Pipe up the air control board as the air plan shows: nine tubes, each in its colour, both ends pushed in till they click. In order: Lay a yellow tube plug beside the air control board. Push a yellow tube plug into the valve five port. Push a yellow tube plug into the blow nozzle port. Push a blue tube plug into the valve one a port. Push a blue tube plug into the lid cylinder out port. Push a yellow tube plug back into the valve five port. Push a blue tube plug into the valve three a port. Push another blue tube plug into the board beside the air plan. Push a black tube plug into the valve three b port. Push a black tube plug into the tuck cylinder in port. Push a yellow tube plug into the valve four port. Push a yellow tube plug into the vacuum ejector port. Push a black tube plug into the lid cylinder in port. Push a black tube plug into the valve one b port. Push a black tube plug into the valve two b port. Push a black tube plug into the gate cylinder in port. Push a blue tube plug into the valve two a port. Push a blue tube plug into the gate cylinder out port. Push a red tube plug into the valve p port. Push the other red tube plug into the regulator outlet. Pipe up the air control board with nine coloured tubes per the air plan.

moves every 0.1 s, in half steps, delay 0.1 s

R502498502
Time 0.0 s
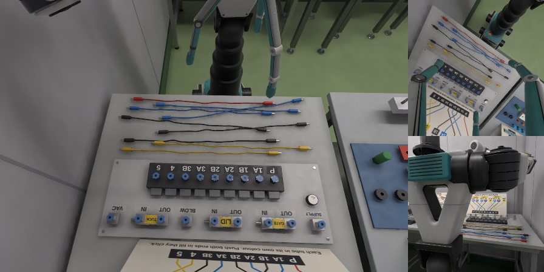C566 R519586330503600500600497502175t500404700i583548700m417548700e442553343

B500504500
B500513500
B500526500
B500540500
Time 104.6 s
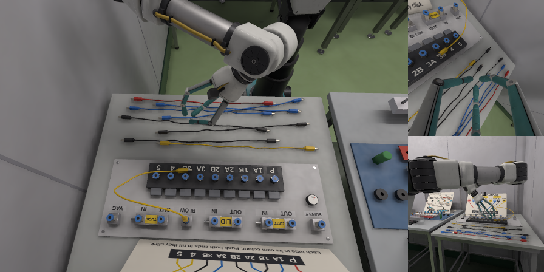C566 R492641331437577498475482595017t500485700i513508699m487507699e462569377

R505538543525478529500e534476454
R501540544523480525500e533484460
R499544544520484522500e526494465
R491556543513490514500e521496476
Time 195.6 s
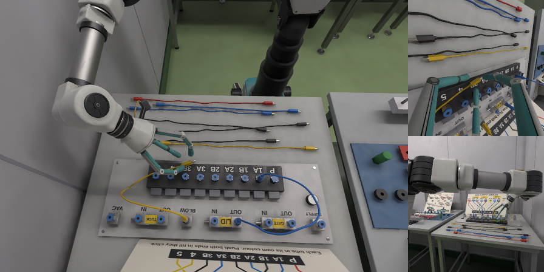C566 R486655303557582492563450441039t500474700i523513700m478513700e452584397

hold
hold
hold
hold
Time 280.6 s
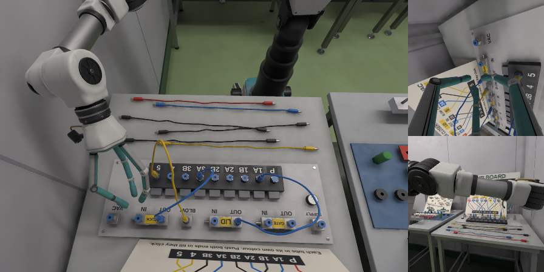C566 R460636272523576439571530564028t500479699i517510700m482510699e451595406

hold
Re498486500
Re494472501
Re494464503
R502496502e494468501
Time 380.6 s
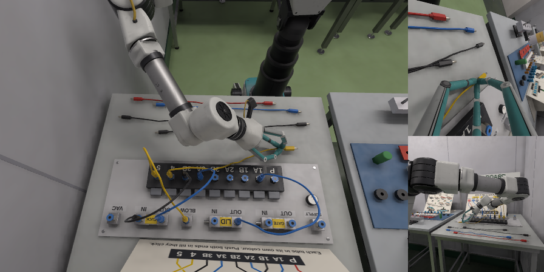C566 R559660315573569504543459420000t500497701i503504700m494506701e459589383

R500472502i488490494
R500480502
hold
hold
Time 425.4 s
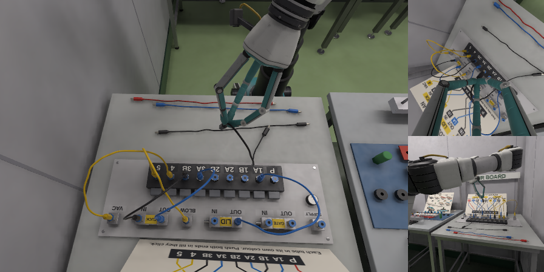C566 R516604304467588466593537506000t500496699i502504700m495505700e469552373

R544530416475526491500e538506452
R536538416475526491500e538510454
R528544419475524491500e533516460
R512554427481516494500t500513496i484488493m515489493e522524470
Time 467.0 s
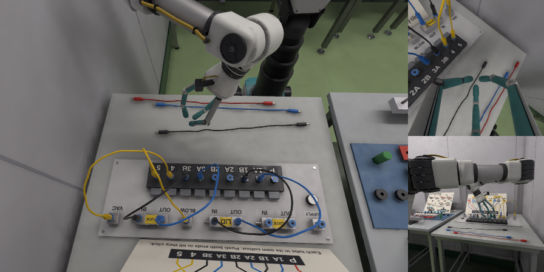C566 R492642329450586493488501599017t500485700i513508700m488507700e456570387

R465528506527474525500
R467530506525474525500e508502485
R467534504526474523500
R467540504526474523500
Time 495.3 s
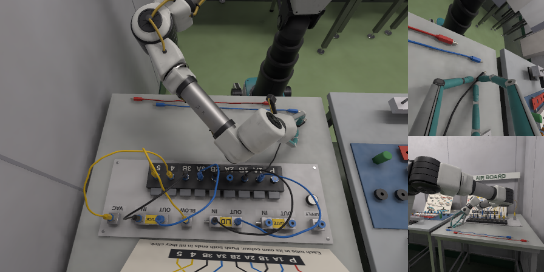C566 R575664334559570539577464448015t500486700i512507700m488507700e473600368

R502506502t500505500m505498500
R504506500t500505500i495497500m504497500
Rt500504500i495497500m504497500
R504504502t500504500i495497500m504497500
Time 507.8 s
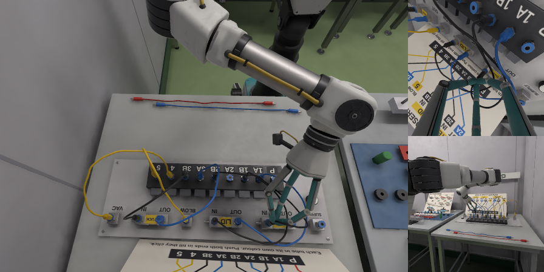C566 R544643262474574438596528494000t500496700i502504701m495504701e490569350

R502508502t500516494i480486490m521487490
R502510502t500518492i478485488m523486488
R502510502t500520492i476484487m525485487
R502510502t500521491i474483486m527484486
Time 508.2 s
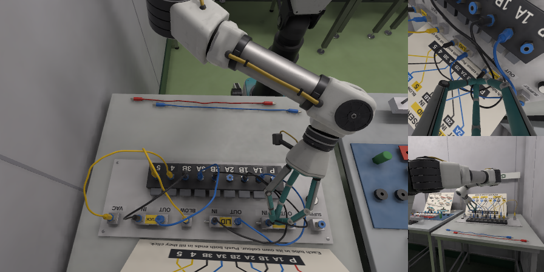C566 R544644262474574438596528494000t500496700i502503700m495504700e490570350

R502510502
R502512502
R500514502
R500514502
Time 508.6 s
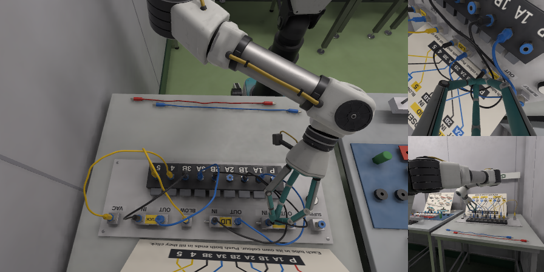C566 R544644262474574438596528494000t500496700i502503700m495503700e490570350

R500516504
R502516504
R502514504
R502514504
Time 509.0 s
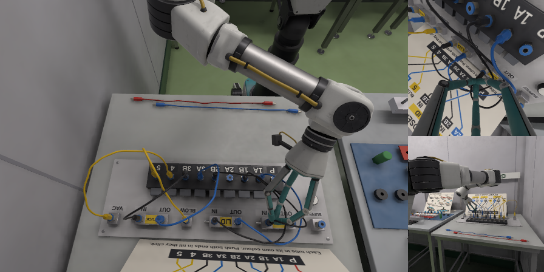C566 R544646263474574438596528493000t500495700i501503700m494503700e490571350

R502516502
R502516502i476484486
R500518502
R500520504
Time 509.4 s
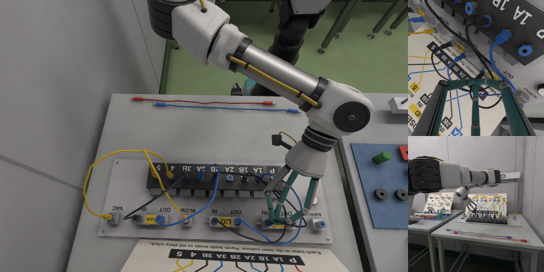C566 R545646263474574438596528493000t500495700i500502700m494502700e490571350

hold
hold
hold
hold
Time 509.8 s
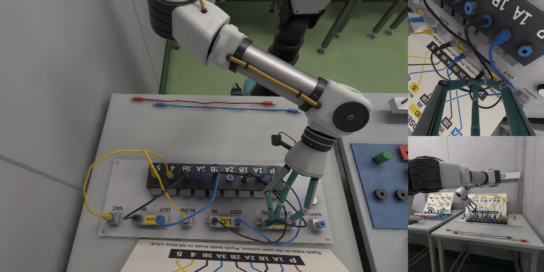C566 R544646263474574437596528493000t500495700i499502699m494501700e490571350

hold
R502512504
R502510504
R502506504
R500504504
R500502504
R500500502
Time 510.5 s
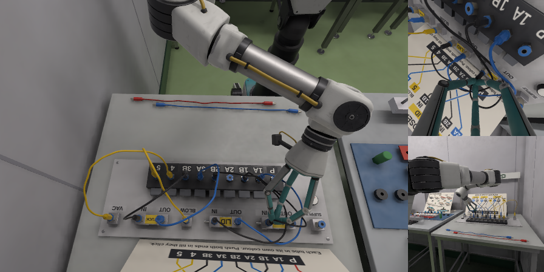C566 R544646263474574438596528494000t500495700i499503699m494502700e490571350

R500498502
R500496502
R500494504
R500492504
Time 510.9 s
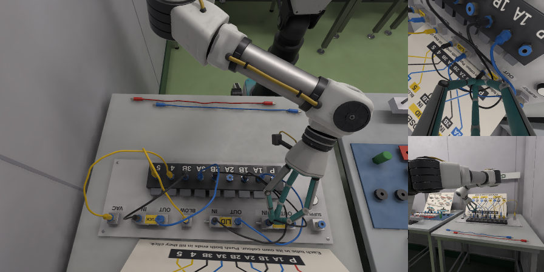C566 R544645263474574438596528494000t500495700i499503699m494502700e490571350

R502490502
R502490502
Rt500519492i481486489m524488488
Rt500517493i484487491m522489490
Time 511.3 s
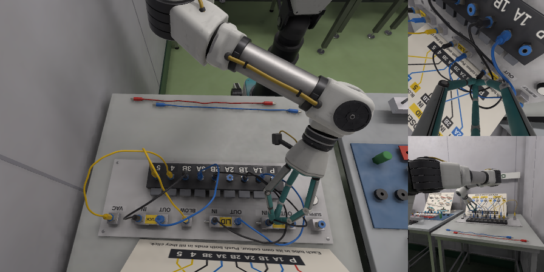C566 R544645263474575439596528494000t500495700i499503699m494502700e489570350

Rt500519492i481486489m524488488
Rt500521491i479484487m527486486
R502496502t500522491i478483487m528486486
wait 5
Rt500521491i479484487m527486486
R502498504t500512494i489490492m517492491
R504498504t500498498i505499498m502500497
R505494507t500491500i513504500m494505499
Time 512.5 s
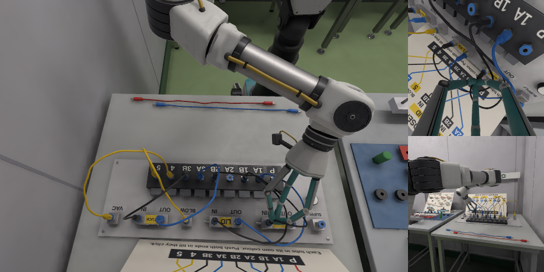C566 R544645263474575439596528494000t500495699i500503699m494502700e489570350

R505490509t500490501i513504501m493505500
R505486511t500492501i508503501m492504501
R503486508t500498500m497501500
R501486508m500500501
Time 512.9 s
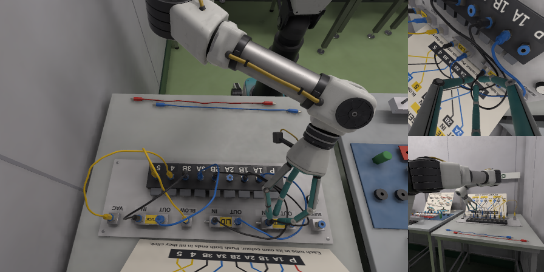C566 R545644264474575439596528494016t500485699i512507699m487507699e489570350

R501484508m501500500
R501484508
R501484508
R501484508
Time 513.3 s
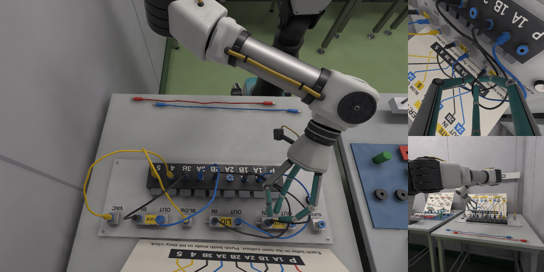C566 R545641265474575438596528494016t500485699i512507699m488507699e489569351

R501484508
R501484508
R501484506
R501482506
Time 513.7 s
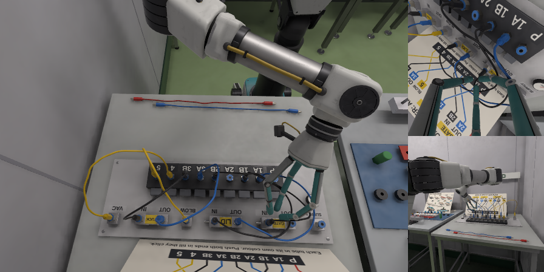C566 R544639266474575439596528494016t500485699i512507699m488508699e488568351

R503482506
R503482506
R503484506
R501484506
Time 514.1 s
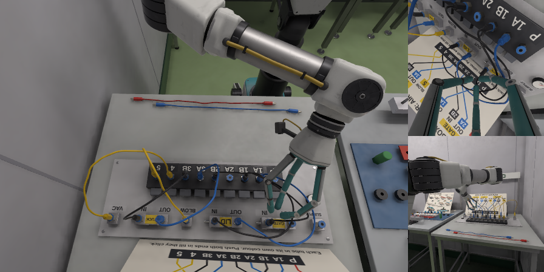C566 R544637266474575438596528494016t500485699i512507699m488508699e488567352

R501484506
R501484506
R501484506
R501484506
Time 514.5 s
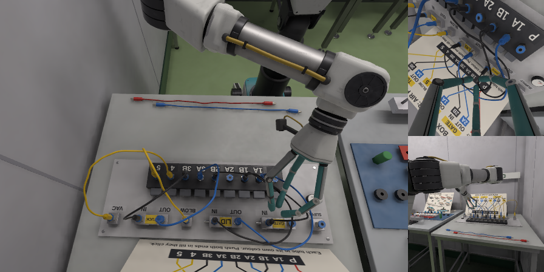C566 R544635267474575439596528494016t500485699i512507699m488508699e487566352

R501482506
R503482508
R501482508
R501484508
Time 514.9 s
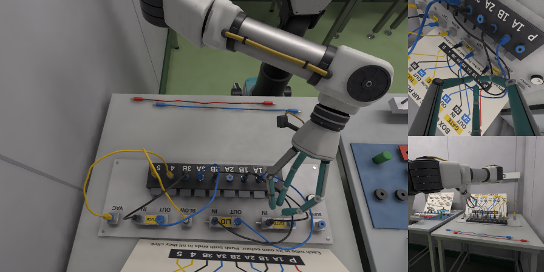C566 R544632268474575439596528494016t500485699i512507699m488508699e487565353

R501484506
R501484506
R501484508
R501484508
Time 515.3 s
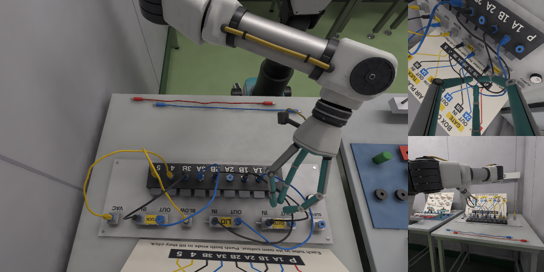C566 R544630269474575438596528494016t500485699i512507699m488508699e486564353

R501484508
R503482508
R503482508
R503482508e493490505
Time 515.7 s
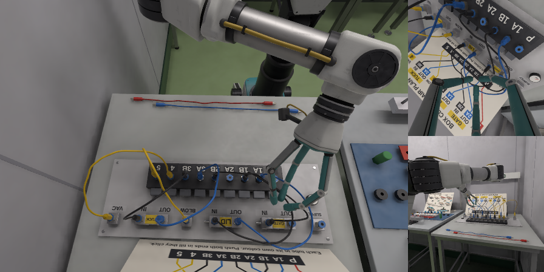C566 R544628270474575439596528494016t500485699i512507699m488508699e486564354

R501486506e493490505
R502490504
hold
hold
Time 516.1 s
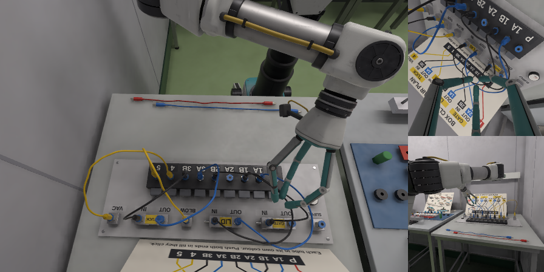C566 R544626270474575438596528494016t500485699i512507699m488508699e486562354

hold
R502486518502498500500
R500474534504496502500i501501500m499500500
R499458558507492505500
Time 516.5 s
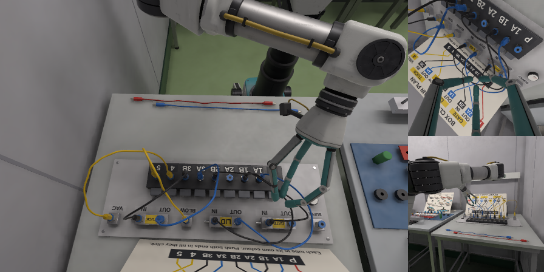C566 R544624272475575439596528495016t500485699i513507699m487508699e485561355

R497454574511488507500
R494464584517484510500
R488480587523478513500e466482534
R480496588526474517500
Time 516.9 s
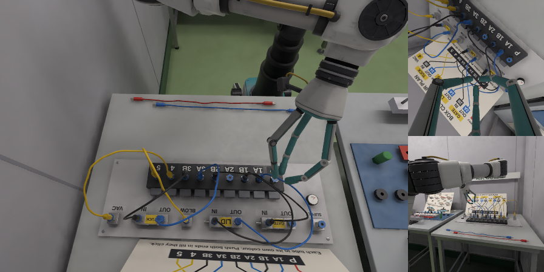C566 R543618285476579443594533506018t500485699i513508699m487508699e480558359

R470504587530470518500
R462506588530470520500
R456506584532470518500
R455506577532470518500
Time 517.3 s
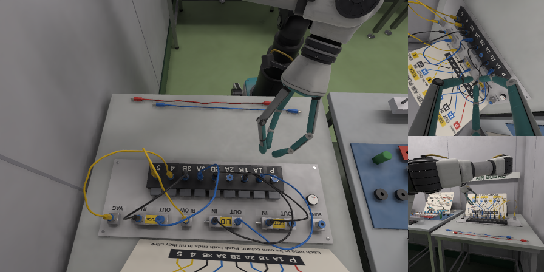C566 R538620298477584451588539525018t500485699i513508699m487508699e475557364

R454506571532470518500
R454508565530470520500
R454510565530470520500
R454512563530470520500e469504541
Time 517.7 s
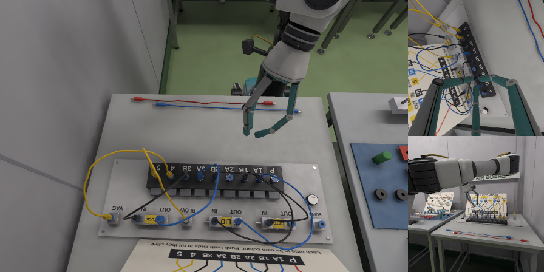C566 R529622310475589462578542547018t500485699i513508699m487508699e468558372

R455514561532470518500
R453514557532470518500
R453514555532468518500
R451516555530468520500
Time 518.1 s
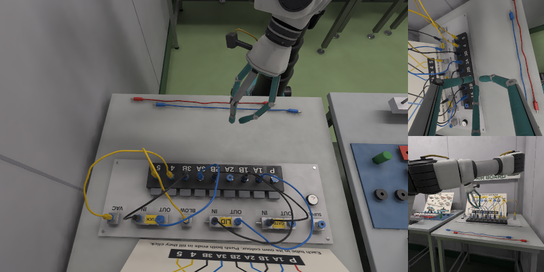C566 R520625322471592475561538569018t500485699i513508699m487508699e463559379

R450520553530470520500
R450524549530470520500
R450526547530470520500
R450526547530470520500
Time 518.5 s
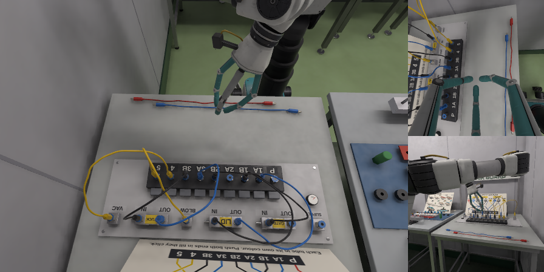C566 R512628330465592484545532583018t500485699i513508699m487508699e460561383

R450524547530470518500
R450526547530470518500
R450528547530470518500
R450528547530470520500t500504498i495497498m505497498e487510529
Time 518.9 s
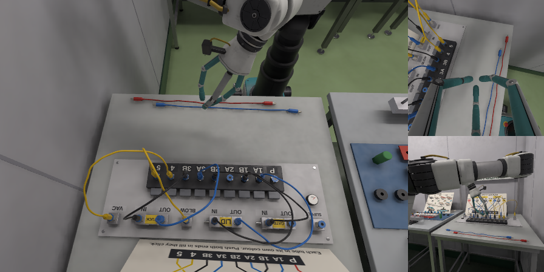C566 R503633338458590493527520594018t500485699i513508699m487508699e457563387

R450528549530470520500t500501500i499499500m501499500
R450526549530470520500t500503500i496497499m505497499
R448528550530468520500t500499501i501501501m499501501
R446532550530468520500t500502499i497499499m503498499
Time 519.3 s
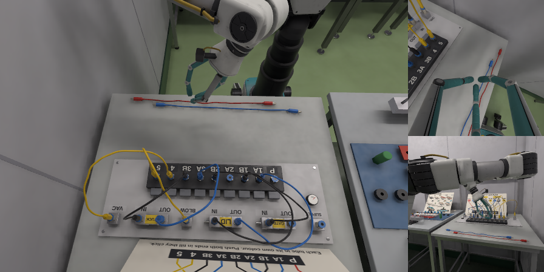C566 R492638347447585500506503600010t500488699i510506698m491505699e454566392

R446534548530470518500t500499501i501501501m499501501
R449536542530470518500m498501501
R451540537530470520500t500500501m498501501
R452546529530468520500
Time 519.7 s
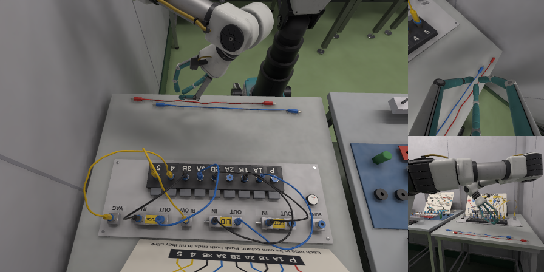C566 R483644353439580504490488599012t500487700i511506699m489506699e452568396

R455552521530470520500
R460560514526474515500
R467564508521478512500
R473560505515484510500
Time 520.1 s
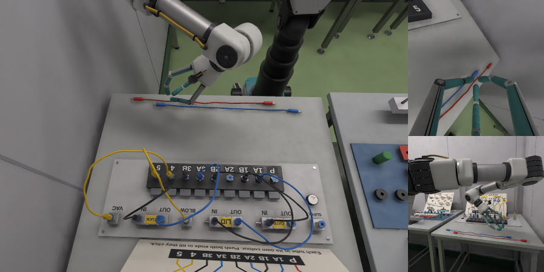C566 R474654356430571506475468592012t500488700i511506699m489506699e452572396

R481548504509488507500e503508492
R490528503
hold
hold
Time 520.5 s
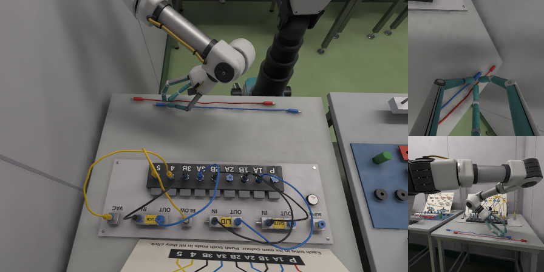C566 R472660357428569505472464589012t500488700i511506699m489506699e453573395

R502498502500500500500
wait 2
R502500502
R502504502
R500510502
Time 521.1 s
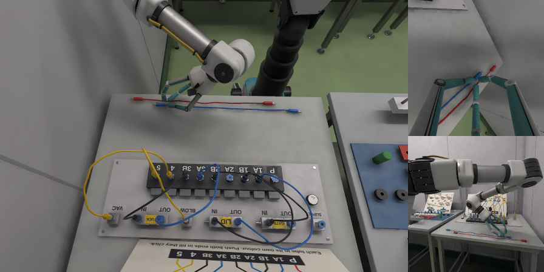C566 R471661357428569505472463589012t500488700i511506699m489506699e453573394

R500512502
R500512502
R502512502502498500500
R502508502
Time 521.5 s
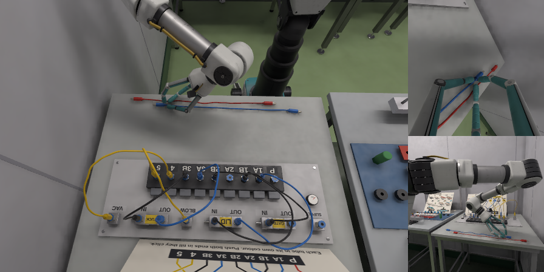C566 R471663357428569505472463589012t500488700i511506699m489506699e453574394

R502506502
hold
R502502502
R502502500
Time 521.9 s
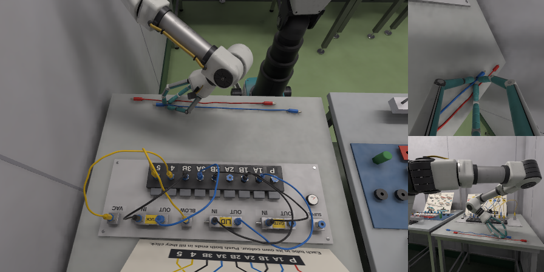C566 R471664357427569505471463588011t500488700i511506699m490506699e453574393

R502504500
R502496502t500499500
hold
hold
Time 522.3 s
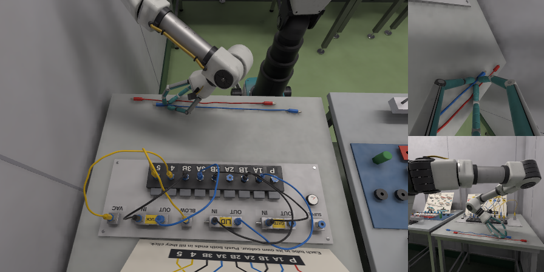C566 R471664357427569505471463588011t500489699i511506699m490506699e454574393

Rt500499500
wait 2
R502500502t500504500i497498500m504498500
R502504502t500505500i496498500
Rt500505500i496498500m504498500
